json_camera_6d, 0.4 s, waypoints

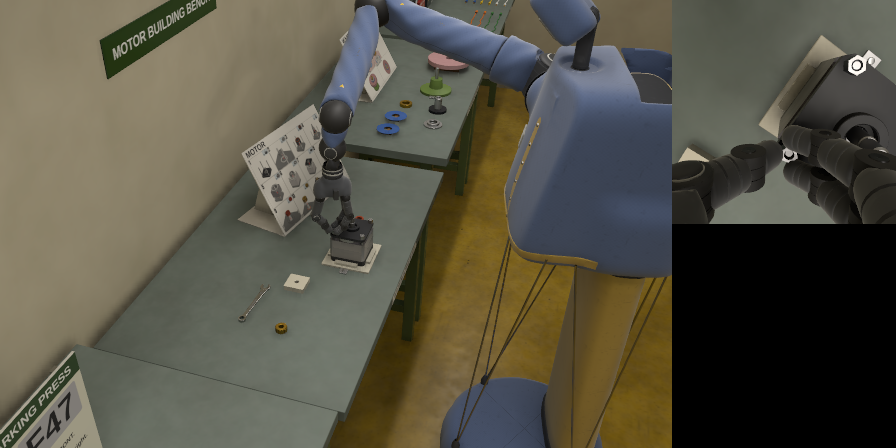R -10 8 2102, 0 83 56, 97 -12 19, 0, tips 0 -12 177, 15 8 178, -15 11 178. Base. Camera 1319, 0 -83 -56
{"arm": {"position": [-0.010, 0.008, 2.102], "rotation": [-0.227, -0.542, 0.809, 0.974, -0.123, 0.191], "gripper": 0.000, "thumb": [0.000, -0.012, 0.177], "index": [0.015, 0.008, 0.178], "middle": [-0.015, 0.011, 0.178]}, "base": [0.000, 0.000, 0.000]}

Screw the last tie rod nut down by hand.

{"arm": {"position": [-0.010, 0.006, 2.105], "rotation": [0.506, -0.480, 0.717, 0.863, 0.281, -0.421], "gripper": 0.000, "thumb": [0.000, -0.008, 0.175], "index": [0.015, 0.006, 0.177], "middle": [-0.015, 0.008, 0.177]}, "base": [0.000, 0.000, 0.000]}
